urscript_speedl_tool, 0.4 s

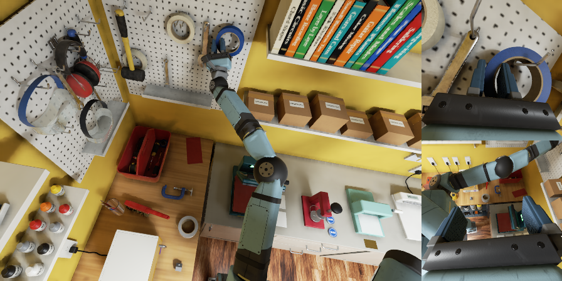R 537 364 112, -85 48 24, 15 -22 96, 94. L 89 476 768, -7 -55 83, 91 -38 -18, 23. Camera 1305, 10 84 53, 99 -12 0

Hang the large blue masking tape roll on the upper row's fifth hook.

speedl(in_tool([0.000, 0.000, 0.000, 0.00, 0.00, 0.00]), a=5) # right
rq_move(0) # right
speedl(in_tool([0.000, 0.000, 0.000, 0.00, 0.00, 0.00]), a=5) # left
rq_move(144) # left
